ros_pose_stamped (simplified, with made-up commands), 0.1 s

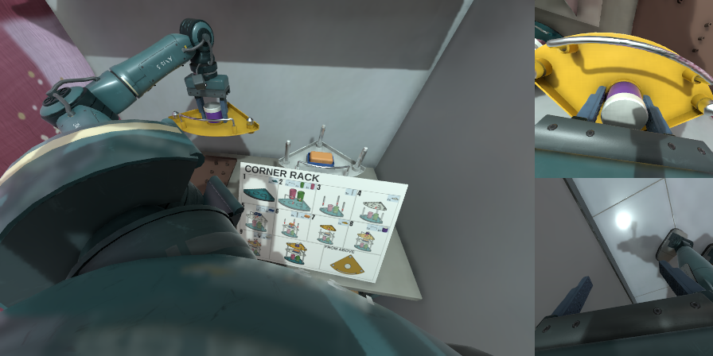R 32 -377 443, 1 -3 -100, -53 85 -3, 110. L 285 595 1107, 0 0 -100, -68 74 0, 58. Base. Head 52 46. Camera 79 64 1389, 43 55 -72, 78 -62 0
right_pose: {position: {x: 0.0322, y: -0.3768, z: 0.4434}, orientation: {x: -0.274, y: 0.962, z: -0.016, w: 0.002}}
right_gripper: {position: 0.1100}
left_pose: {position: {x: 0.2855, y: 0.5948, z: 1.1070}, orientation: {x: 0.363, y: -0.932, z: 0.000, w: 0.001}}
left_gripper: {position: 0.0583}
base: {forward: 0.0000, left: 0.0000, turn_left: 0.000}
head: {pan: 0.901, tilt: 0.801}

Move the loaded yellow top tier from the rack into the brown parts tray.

right_pose: {position: {x: 0.0321, y: -0.3768, z: 0.4433}, orientation: {x: -0.274, y: 0.962, z: -0.015, w: 0.002}}
left_pose: {position: {x: 0.2609, y: 0.6201, z: 1.1007}, orientation: {x: 0.364, y: -0.931, z: -0.001, w: 0.002}}
left_gripper: {position: 0.0484}
base: {forward: 0.0001, left: 0.0000, turn_left: 0.000}
